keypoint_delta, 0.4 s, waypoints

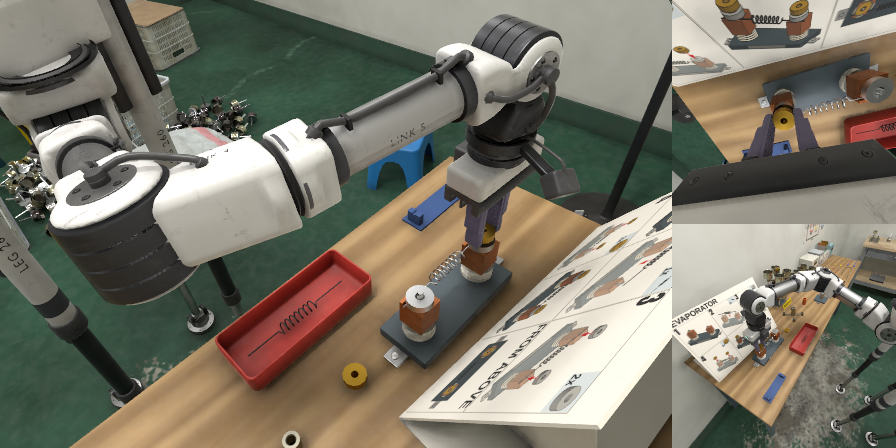R 144 425 407, 1 100 1, -76 1 -64, 27. Camera 527, -7 70 71, 99 10 0

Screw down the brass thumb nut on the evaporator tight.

R499500501515499512487499486
